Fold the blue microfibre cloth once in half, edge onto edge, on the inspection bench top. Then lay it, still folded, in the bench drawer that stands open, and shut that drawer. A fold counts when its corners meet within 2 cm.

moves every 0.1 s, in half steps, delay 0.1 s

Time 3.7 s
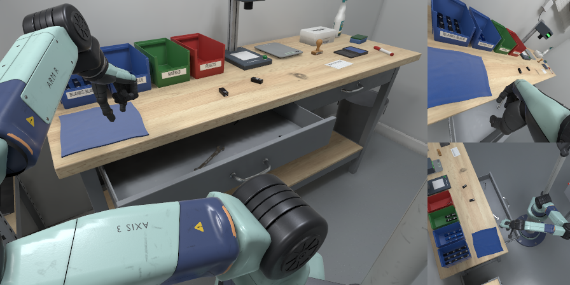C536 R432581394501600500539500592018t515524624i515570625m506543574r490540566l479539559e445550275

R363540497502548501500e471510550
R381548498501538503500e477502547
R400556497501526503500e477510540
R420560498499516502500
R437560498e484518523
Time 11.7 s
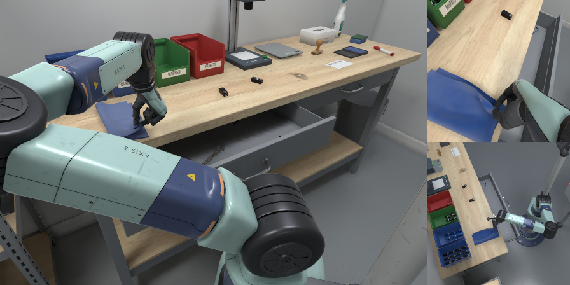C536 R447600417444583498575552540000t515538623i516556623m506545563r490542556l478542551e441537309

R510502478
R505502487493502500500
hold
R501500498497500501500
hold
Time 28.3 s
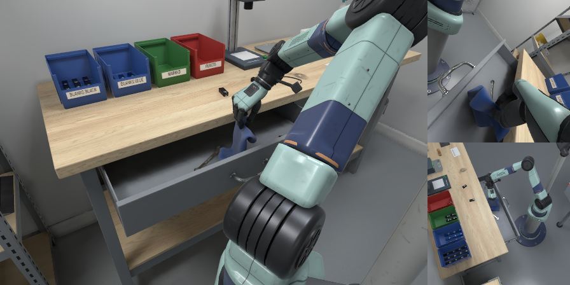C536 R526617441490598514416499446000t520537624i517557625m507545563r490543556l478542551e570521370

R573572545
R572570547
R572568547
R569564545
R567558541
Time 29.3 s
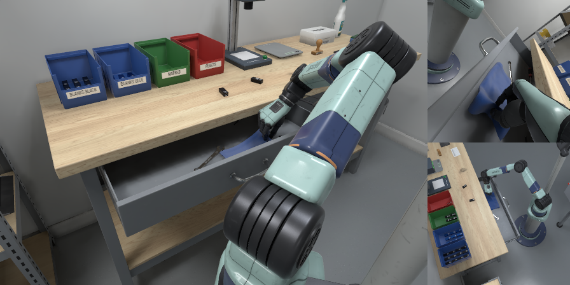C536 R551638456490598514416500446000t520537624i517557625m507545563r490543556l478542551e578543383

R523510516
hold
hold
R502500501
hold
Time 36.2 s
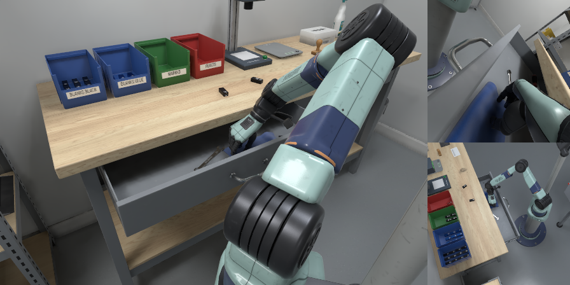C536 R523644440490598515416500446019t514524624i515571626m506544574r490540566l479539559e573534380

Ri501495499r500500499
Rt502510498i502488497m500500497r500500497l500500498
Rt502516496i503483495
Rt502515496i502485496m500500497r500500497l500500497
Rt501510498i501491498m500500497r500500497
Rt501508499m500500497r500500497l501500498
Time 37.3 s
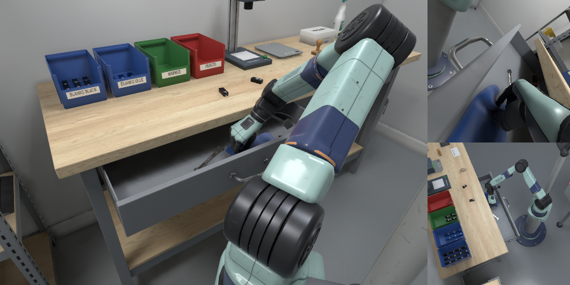C536 R523645440491598515416500446000t515535623i516556623m506544566r491540559l479540553e573534380

Rt502512496i502489496m500501498
Rm500501498r499501499l500501499
R501504498t502513496m500501499l500501499
R501500498r499501499
R500490496r500502499
R499478495499500502500
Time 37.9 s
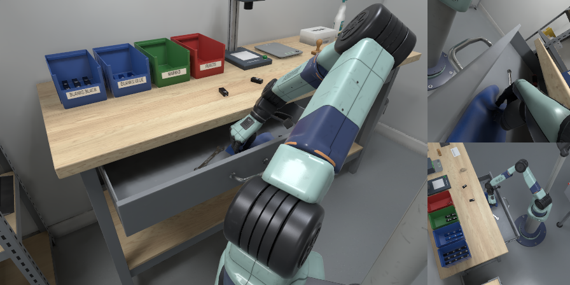C536 R523644440491598515416500446000t515536623i517556623m507545563r490542556l478542551e573533380

R496468491495500504500i502488496
R494462490492498509500
R494464487486496517500
R493470484483496522500t502514496
R494478483479496525500
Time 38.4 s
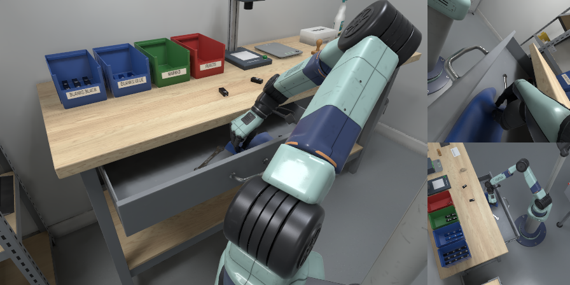C536 R521638437482598508417490445000t515536623i517556624m507545563r490543556l478542551e574533378

R494484483479496525500i502487495
R494488487484496520500t502514495
R494492490487496515500i502486495
hold
hold
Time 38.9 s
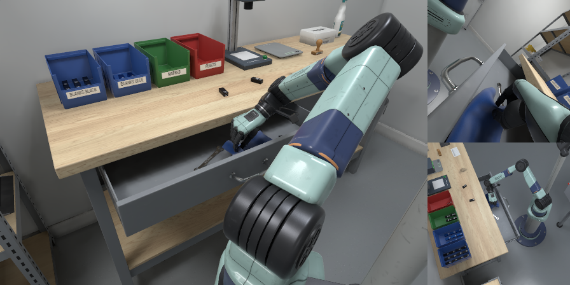C536 R520636435472596499420476445000t515537623i517557625m507545563r490543556l478542551e577538380

Ri502485494
hold
hold
Rt502514495
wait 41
R497498498
R493498496
R487498490e505500496
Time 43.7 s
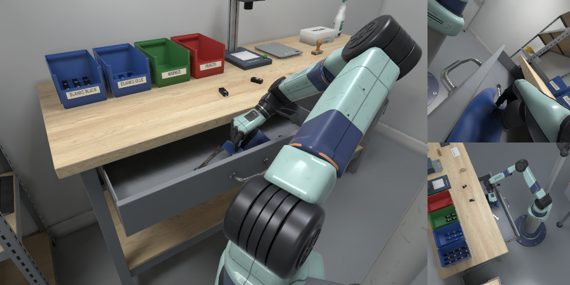C536 R520635434471596498421475445000t515537623i516557625m507545563r490543556l478542551e577538380

R482498487
R480498484
R478498483
R481498485
R485498489
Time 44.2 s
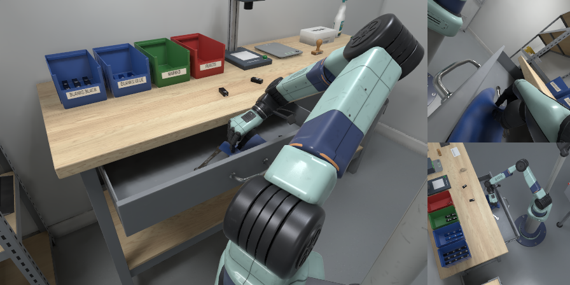C536 R516635432471596498421475445000t515537623i516557625m507545563r490543556l478542551e577537379

hold
R495498497
hold
R498500499
hold
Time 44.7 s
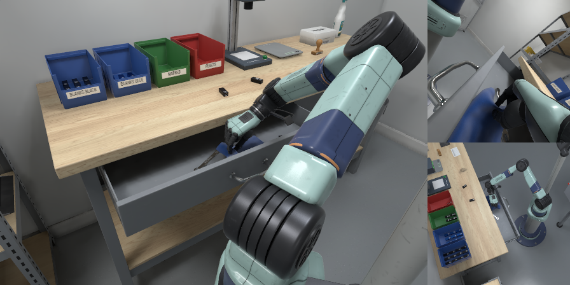C536 R515635431471596498421475445000t515537623i516557625m507545563r490543556l478542551e577537378

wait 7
R500502500
R500506500
R498512499
R498516499
R497516498
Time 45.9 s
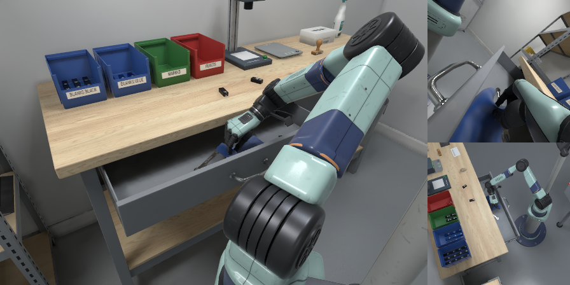C536 R515636431471596498421475445000t515537623i516557625m507545563r490543556l478542551e577537379

R498514499
R498510499t501507497i501492497m500500502r500499502l500499501
Rt501495500i500505500m500500504r500499503l501499503
Rt500486501i499514501m500497508r500498508l501497506
Rt500486501i499515501m500499509r500499505l501498507
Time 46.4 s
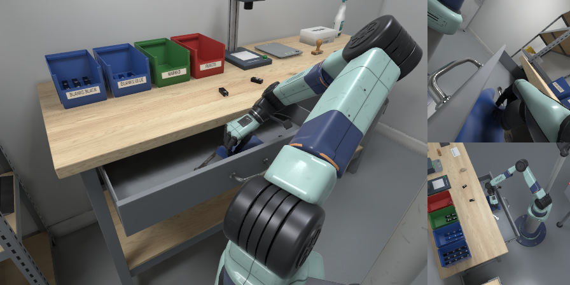C536 R515638430471596498421475445007t515531624i516562625m507544567r490541560l479540554e578538380

Rt500489501i499511501
Rt500496500i499504500r500500502l500500502
Rm500500501l500500501
R500498500i500499500r500500502
R500494500r500500502
R500486500
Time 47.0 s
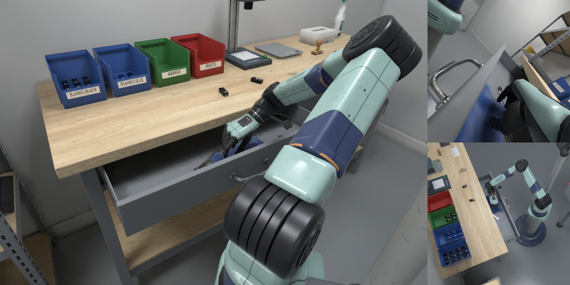C536 R515638430471596498421475445021t515522624i515572626m507543574r490541565l479539559e577538380

R502472501r500499501
R508456502501500498500t500499500i500501500
R521438508505502496500
R537426512507502492500t500498500i500502500
R556416519510502487500
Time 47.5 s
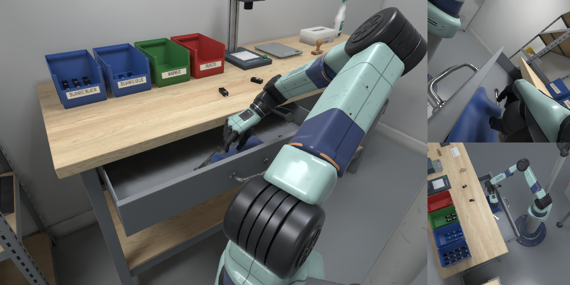C536 R517630431473596499420477445023t515521624i515573626m507543574r490540566l479539559e577533376

R573412526513504485500t500497500i500502500
R585410529515504481500
R590412532516504480500t500497500i500503500
R585418529516504480500
R576428525514504483500
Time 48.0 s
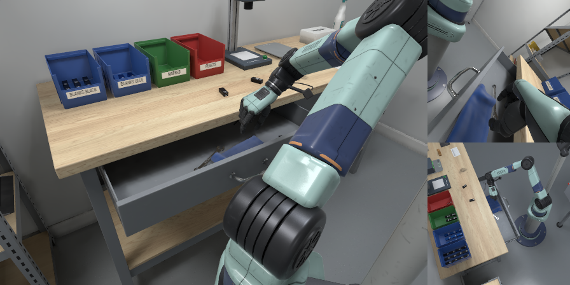C536 R532613437484598509417491445028t515517624i515577626m507543574r490540566l479539559e574522367

R560444521511502485500
R542460515508502491500
hold
hold
R506496501501500498500
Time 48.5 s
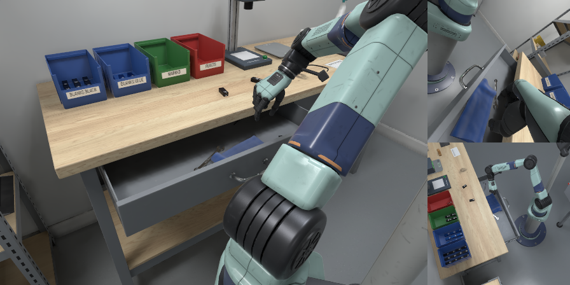C536 R541606440490598515416500446029t515517624i515577626m507543574r490540566l479539559e573518363

hold
hold
R500500500
R500502500
R498510503
R496522507t500501500i500499499
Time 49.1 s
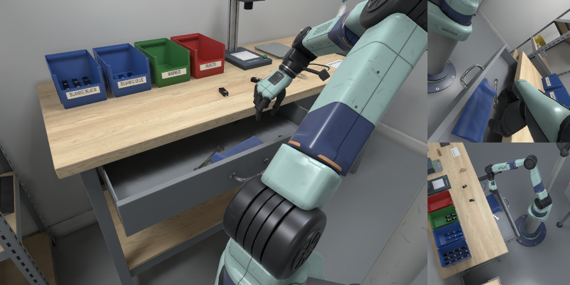C536 R541606440491598515416500446029t515517624i515577626m507543574r490540566l479539559e572518363

R492544514t501506500i501494499r500500499
R490566522t501504500i500497500r500501500
R485590530502500501500t500506500i500495500r500500499
R483608537t500499500i500501500r500500501
R483616537t500499500i500501500
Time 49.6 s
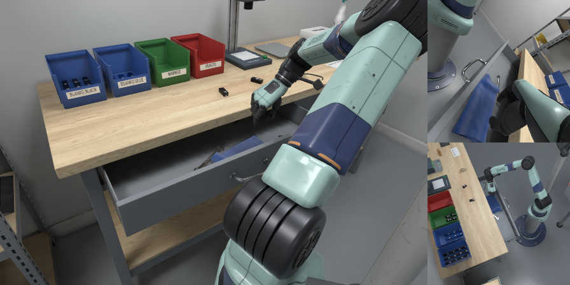C536 R539620445490598515416500446022t515521624i515573625m507543574r490540566l479539559e574525370

R484616535502500501500
R487606530
R489594524
R494580515
R496564511
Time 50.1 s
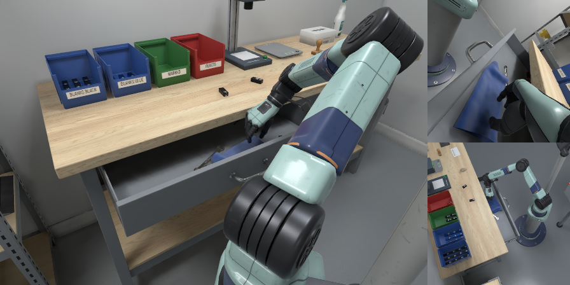C536 R536638450490598516416500446023t515520624i515574625m507543574r490540566l479539559e576537380

R499548506
R500534504
R499524502
R500514500
hold
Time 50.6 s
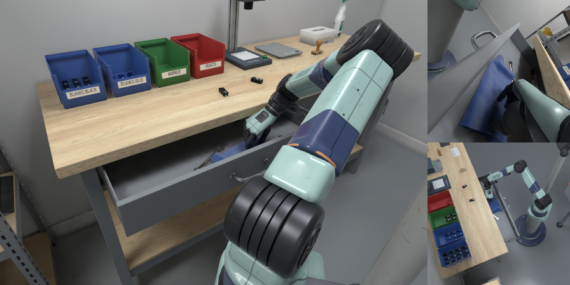C536 R536644451490598516416500446023t515521624i515574625m507543574r490540566l479539559e576541382

R500508500
R503508502
R507508504i500499501
R512508507
R517508510t500502500i500497500r500500499
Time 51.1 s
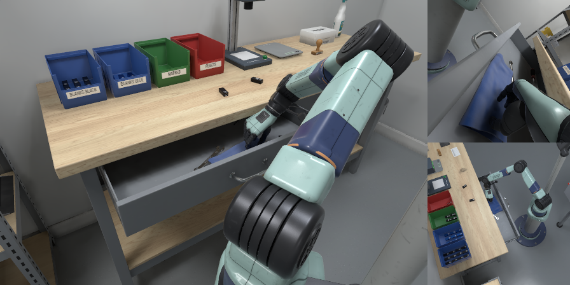C536 R537644451489598516416500446022t515522624i515575626m507543574r490540566l479539559e576541383

R521508512t501506500i501492499m500500497r500500497l500501498
R524508511t501504500i501493499l501500497
R522508510t501501500i501495499m500500497r500500497
R518508508m500500498r500501498l500500498
R513508505
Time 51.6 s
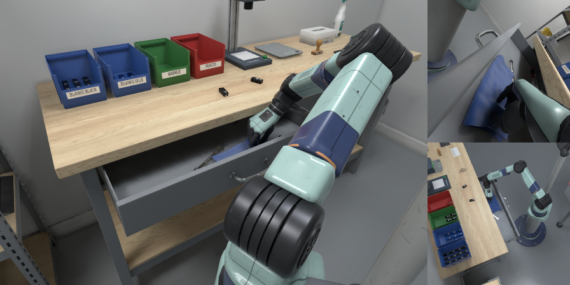C536 R540644453489598516416500446013t515529623i515570625m507543570r490541562l479539556e577543383

Rt500497501i500499500m499500500l500501500
Rt500496501m500500501r500500501l500500501
Ri500500501m500500502
Rr500500502l500500502
Rm500500502
Ri500499500
R502506501
R502504501t501497501i501500500r500499501
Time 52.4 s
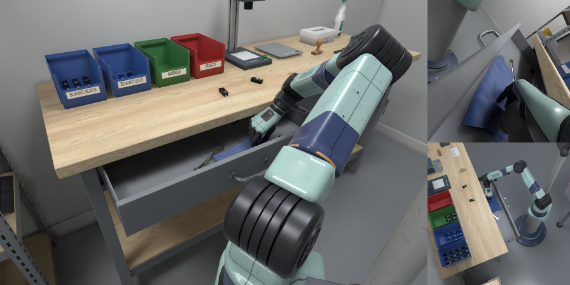C536 R541644453489598516416500446015t514527624i515571625m507543572r490541565l478540558e577543383

R502498501t501493501i501503500m500501502l500499501
R502486501t501490501i500506500r500500502
R501474498t501490501e504488489
R503452495t501492500i500505500
R506432490t500496500
R510412483t499500500i500501500
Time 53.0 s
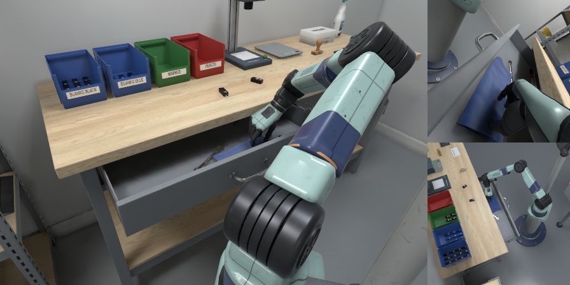C536 R542637453490598516416500446031t515515624i515578625m507544574r490541566l478539559e577540381

R517396475t500501500i500499500
R518382469498500499500
R522376466t500501500
R520380465
R518394469
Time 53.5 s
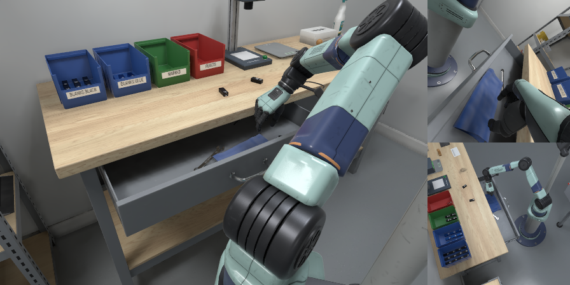C536 R545615447490598516416500446029t515517624i515577625m507544574r490541566l478539559e576527371

R515416474498500499500
R510440483
R508466491
R503482495
hold
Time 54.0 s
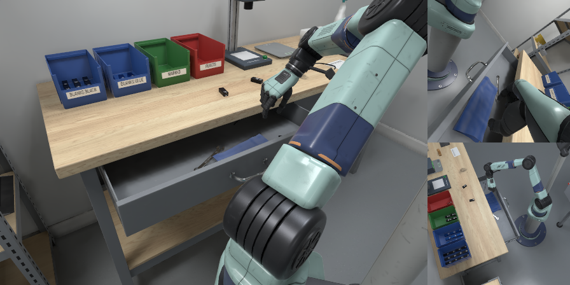C536 R547606444491598515416501446029t515517624i515577625m507544574r490541566l478539559e574521366

hold
R500500500
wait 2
R503500495497506501500
R510500487495514504500t500496500i500504500
R521502471492528507500
R532502456488542509500t500494500i500505500
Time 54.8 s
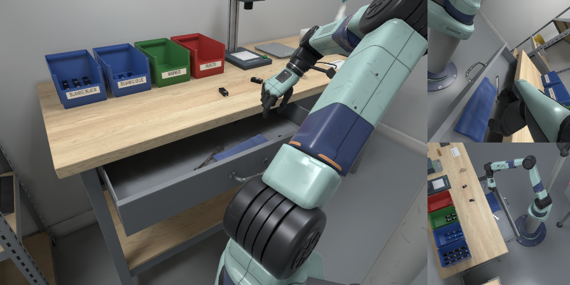C536 R548606443490599514414499449031t515515624i515579625m507544574r490541566l478539559e575520364

R541504441485558510500t500494500i500505500
R546506429483568513500t500495500i500505500
R543514414484572516500t500494500i500506500
R534524402486570517500t500495500i500505500
R519538386489568519500t500493500i500506500e503460391
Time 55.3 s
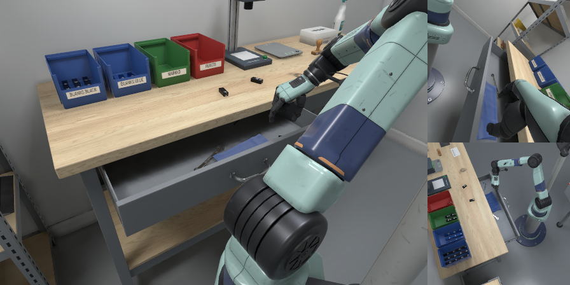C536 R556607429487599509401487490045t515506625i515588625m507544574r490541566l478539559e577514349

R509546380492562518500e497464394
R503540407494546515500t500497500i500503500e482466432
R499524442e465470477
R500510477e451472518
Re445474535
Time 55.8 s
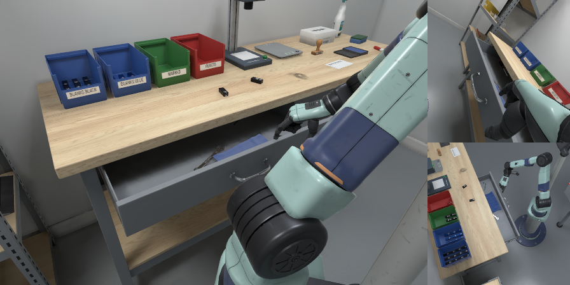C536 R557613414481598509404479519052t515501625i515592625m507544574r490541566l478539559e573507337

Re444478541
Re444480541
Re444484541
R499502495502504501500t500496500i500504500e447484536
R498520460500518504500e460484509
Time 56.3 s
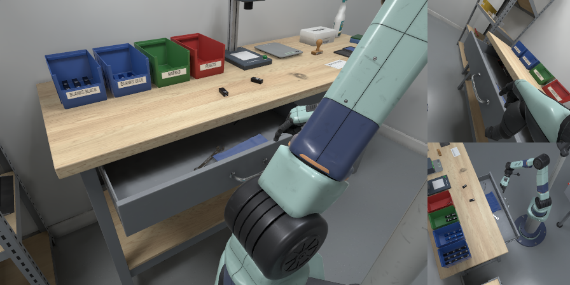C536 R557614413480598509404479519052t515501625i515593625m507544574r490541566l478539559e563504345

R496540419498534511500t500494500i500505500
R491562391498548515500i500504500
R484576384499552518500t500494499i500505499
R477592396500550516500i500504499
R469604413502544513500t500495499i500505499
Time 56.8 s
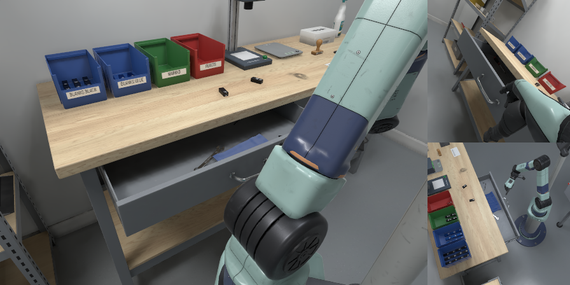C536 R555623398476596514413472541065t515492624i515601625m507544574r490541566l478539559e562502341

R463608440503536511500t500496499i500504499
R459602463502528508500
R460584486501520505500
R464564502501514503500
R471542511
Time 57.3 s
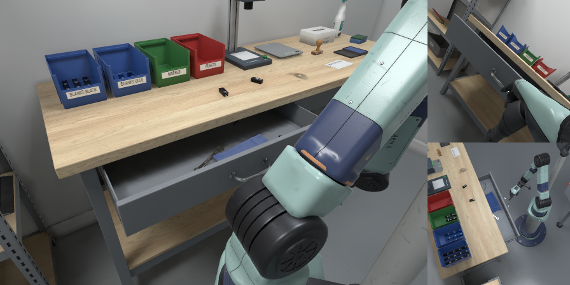C536 R548641389473594521426466558072t515488623i515605624m507544574r490541566l478539559e577511343

R479524513
R487512511
hold
R498502503
hold
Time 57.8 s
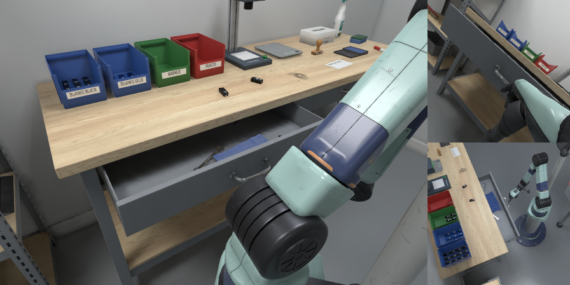C536 R545645391473594522428466560072t515488623i515606624m507544574r490541566l478539559e579514345

hold
R498500503
R496500507
R491500516
R487500523
R478500534e501504510
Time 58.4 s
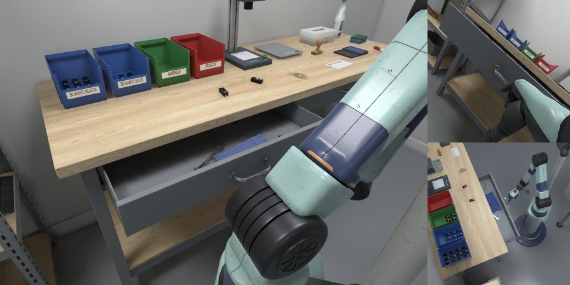C536 R544646393473594522428466560072t515488623i515606624m507544574r490541566l478539559e579514346

R473500542
R466498554
R458498564
R453498572i500505498
R450498578i500506498
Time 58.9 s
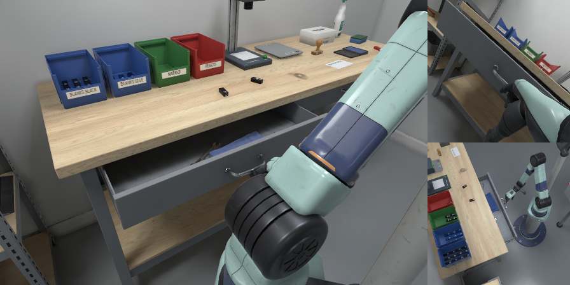C536 R538646402473594522427466560070t515488623i515602625m507544574r490541566l478539559e578516350

R448498581i500506498
R447498583
R446496582i499507497
R446496582
R447496580
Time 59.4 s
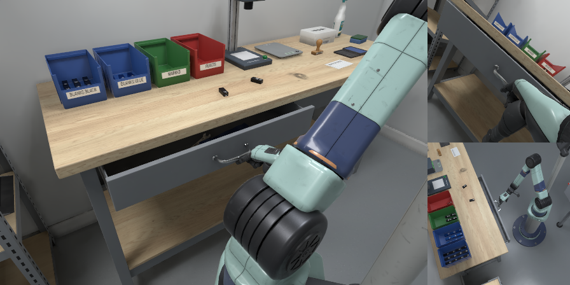C536 R528646418473594521427466560071t515488623i515604624m507544574r490541566l478539559e576518359

R449498579i500506498
R452498574
R456498567i501507497
R461496559i501507497e492516530
R468498551
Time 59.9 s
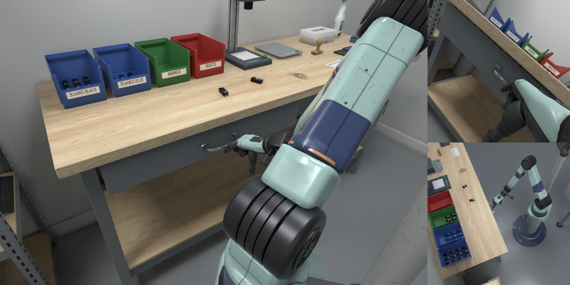C536 R519645431473594521427466560073t515488623i515607623m507544574r490541566l478539559e572521367

R473498542
R480500535i500501500
R485500526i500496502
R489500519i500495502
Ri500496502
